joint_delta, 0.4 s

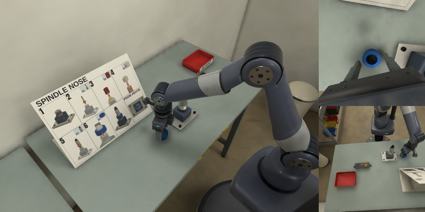R joints -29 41 80 0 59 0, 488 238 31, 0 0 -100, 49 -87 0, 68. Torso joints 455. Base. Camera 66 616 800, 52 -44 -73, -65 -76 0

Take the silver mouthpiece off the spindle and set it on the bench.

R507402490495564535500 B500500500
